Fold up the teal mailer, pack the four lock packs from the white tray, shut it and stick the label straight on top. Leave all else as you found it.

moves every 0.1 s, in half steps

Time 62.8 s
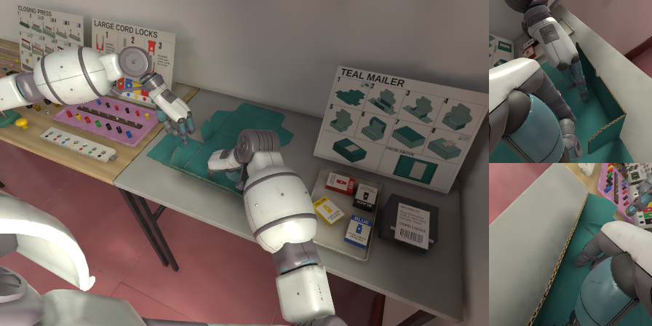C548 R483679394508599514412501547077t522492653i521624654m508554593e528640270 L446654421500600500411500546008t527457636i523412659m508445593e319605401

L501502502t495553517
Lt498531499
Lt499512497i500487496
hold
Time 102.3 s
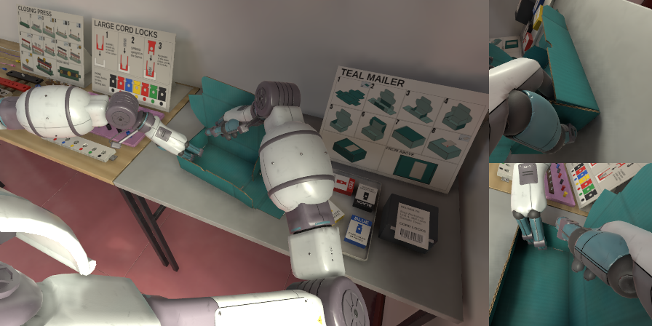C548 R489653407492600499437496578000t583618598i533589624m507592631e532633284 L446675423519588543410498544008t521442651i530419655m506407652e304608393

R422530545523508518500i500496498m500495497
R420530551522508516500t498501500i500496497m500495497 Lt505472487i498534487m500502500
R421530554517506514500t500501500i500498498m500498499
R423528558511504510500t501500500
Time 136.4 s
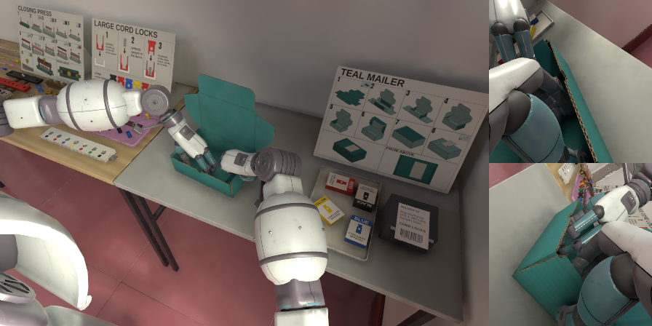C548 R492673397507587549411483543034t521531653i529586655m506585654e522646254 L457678409502600505414499551056t521480653i530404655m506404654e327613399

R505520496513502485500i500498500m500495500
R508512499508500494500i500499500m500495500
R510510502506498499500m500495500
R509512500504498500500t501505499i500495499m500499499
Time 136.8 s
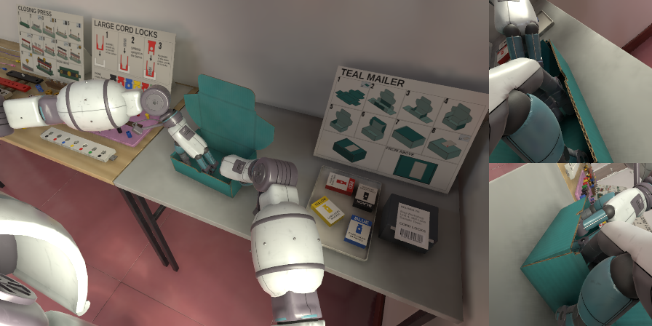C548 R493674396510583554410484541032t521531653i529586655m506580655e521647249 L457678409502600505414499551056t521480653i530403655m506404654e327613399

R511512500504500500500t502520495i500486496m500494497
R512512501504500500500t503532490i500477493m500490496 Li501492501
R513512501504498498500t503532487i500474491m501488495
R510508502500502496500t504527489i500476492m501488495
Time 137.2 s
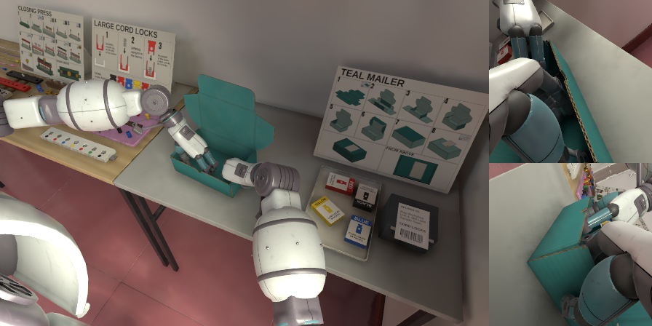C548 R495676395511582557410484540009t521548649i530578653m506576653e521647247 L457678409502600505414499551056t521480653i530404655m506404654e327613399

R503506507494510487500m500488495
R498504510489516479500t505522492i499480493m500488496
R496504511485520476500t505522491i498481493m500488496
R499504512488518481500t506524490i498481493m501488496
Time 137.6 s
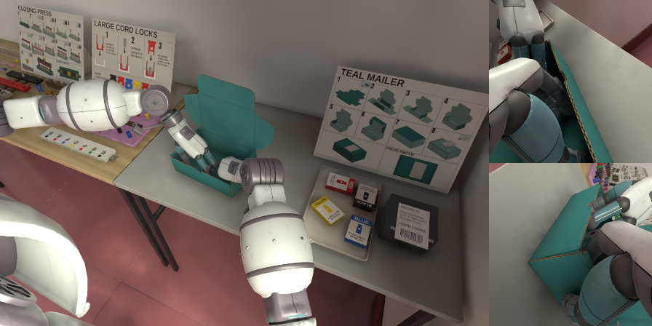C548 R494676396528583549414499550004t520548649i530573652m506573652e519649250 L457678409502600505414499551056t521480653i530404654m506404654e328613399

R502506510493510490500
Rt506527489m500489496
R505506507
Li501492502
hold
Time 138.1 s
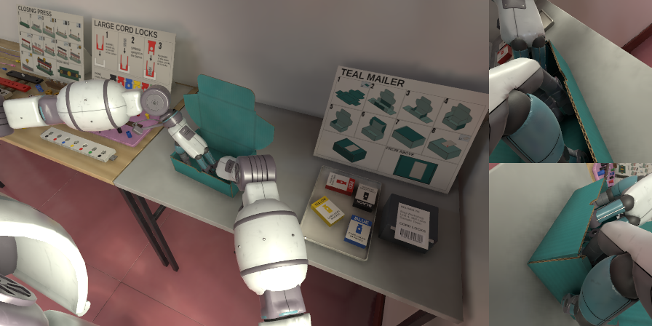C548 R494676396531583547415503552004t520548650i529572652m506572653e518650251 L457678409502600505414499551056t521480653i530404655m506404654e327613399

hold
L504496509i501492501
L510460518
Rt508527488m501489495 L517422523505498507500i501496500e517458528
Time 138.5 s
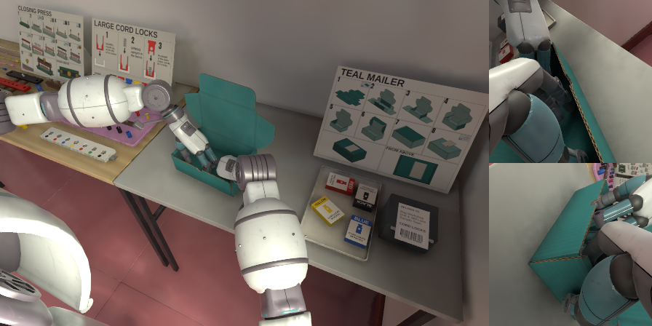C548 R495676397531583547415503552003t520548650i529572652m505572653e518650252 L458672412499600506414496551059t521480653i531397656m506404654e329612400

L517404523502494504500i500505499e512452527
L514410522495480502500i499507499e507462521
L513426525488466503500i499505499e504474514
Rt508529488i500481493m501487495 L512440527484454503500e498480510
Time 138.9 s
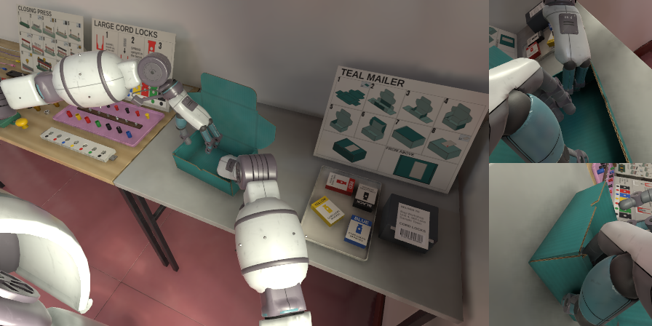C548 R495676397531583547415503553003t520548650i529572653m506572653e518650252 L461654416497600501407497536056t521480653i530403655m506404654e330604405

L513456525484454503500
L509476516487468501500
hold
hold
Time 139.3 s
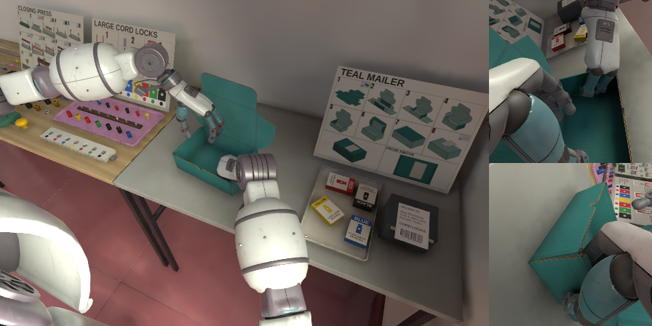C548 R495676397531583547415503552003t520548651i529572653m506572654e518650252 L462649419497600493402498518056t521480653i530404655m506404654e330602406

hold
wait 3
Rt509529486i500481492m500486493 L498504501
hold
hold
